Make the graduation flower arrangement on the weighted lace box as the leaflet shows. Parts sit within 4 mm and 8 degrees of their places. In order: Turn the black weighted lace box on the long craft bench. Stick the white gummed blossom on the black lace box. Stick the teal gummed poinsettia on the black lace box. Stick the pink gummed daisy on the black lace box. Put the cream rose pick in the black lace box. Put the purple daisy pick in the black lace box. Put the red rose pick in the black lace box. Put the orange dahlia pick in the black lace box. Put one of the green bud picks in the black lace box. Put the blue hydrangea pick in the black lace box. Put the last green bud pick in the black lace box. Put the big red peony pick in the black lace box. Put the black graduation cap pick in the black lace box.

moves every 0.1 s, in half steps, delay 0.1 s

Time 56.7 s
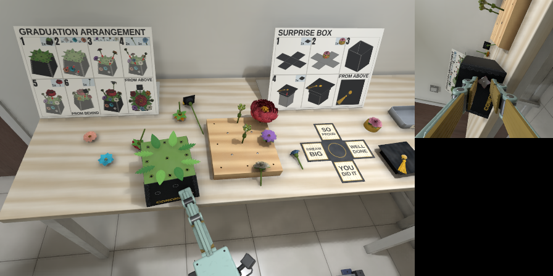C553 R497655311462513592519598494033e435573228

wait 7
R496500504
hold
hold
R498502506
hold
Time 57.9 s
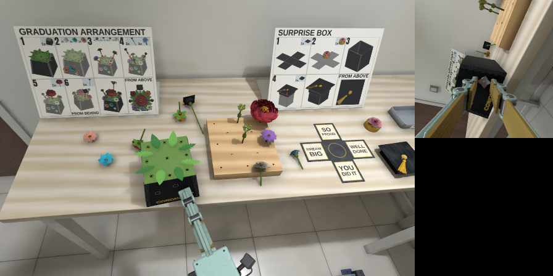C553 R497655311462513592519598494033e435573228

hold
R496502504
hold
hold
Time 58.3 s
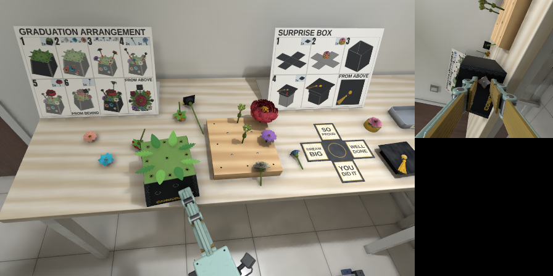C553 R497655311462513592519598494033e435574228

hold
R498500504
hold
hold
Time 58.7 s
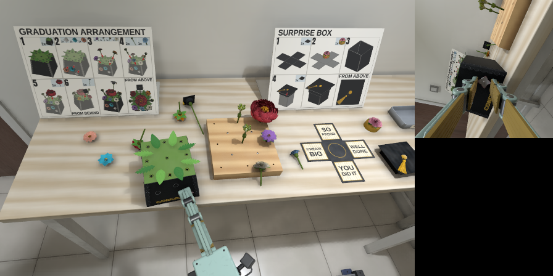C553 R497655311462513592519598494033e435573228

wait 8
R498502504
hold
hold
hold
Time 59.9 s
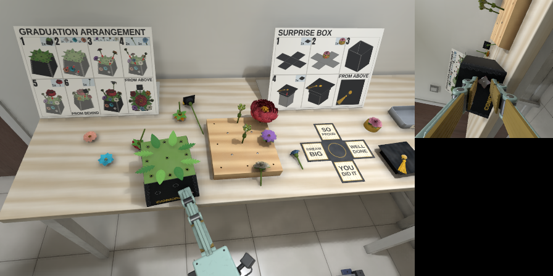C553 R497655311462513592519598494033e435573228

R498502506
R498502506500500500514
R498502506500500500512
hold
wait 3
